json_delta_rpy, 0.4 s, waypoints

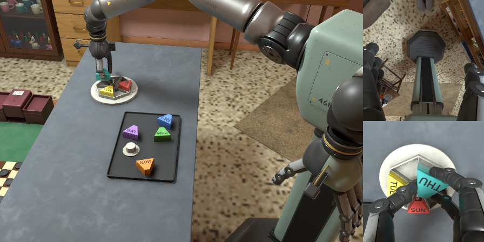R 262 -853 81, 0 0 -100, -68 -74 0, 103, tips 0 -18 145, 23 18 147, 0 103 128, -23 18 147. L 406 63 315, 0 0 -100, 0 -100 0, 126, tips 0 76 145, 23 -74 147, 0 -74 147, -23 -74 147. Base. Camera 852 140 836, -54 -51 -67, -71 70 4

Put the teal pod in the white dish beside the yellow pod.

{"right": {"position": {"x": -0.1, "y": -0.9, "z": -10.6}, "rotation": {"roll": 0.0, "pitch": -0.4, "yaw": 0.0}, "grip": 0.70, "thumb": {"thumb_x": 0.0, "thumb_y": 5.2, "thumb_z": -1.8}, "index": {"index_x": 0.0, "index_y": -3.4, "index_z": -0.8}, "middle": {"middle_x": 0.0, "middle_y": 0.0, "middle_z": -0.1}, "ring": {"ring_x": 0.0, "ring_y": -4.7, "ring_z": -0.8}}, "left": {"position": {"x": 0.3, "y": 0.3, "z": 0.1}, "rotation": {"roll": -0.1, "pitch": 0.0, "yaw": 0.0}}}
